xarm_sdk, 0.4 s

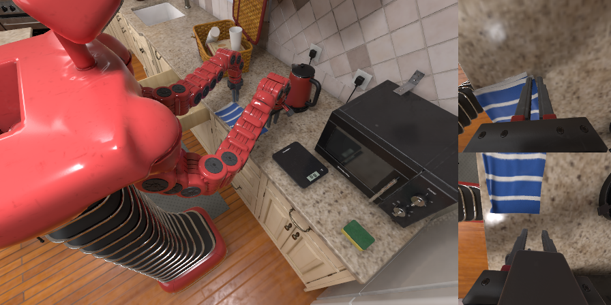R 670 -2 1038, 7 9 -99, 100 0 7, 30. L 673 322 963, 0 0 -100, 99 -11 0, 10. Camera 119 -519 1811, 29 51 -81, 84 -54 -4
right.set_servo_cartesian([670.1, -2.3, 1038.4, 175.9, -5.2, 90.4])
right.set_gripper_position(322)
left.set_servo_cartesian([673.1, 322.1, 962.7, 179.8, -0.1, 83.8])
left.set_gripper_position(106)

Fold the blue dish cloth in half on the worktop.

right.set_servo_cartesian([670.3, -2.0, 1038.2, 175.9, -5.2, 90.4])
left.set_servo_cartesian([668.3, 331.8, 964.3, 179.9, -0.2, 69.5])
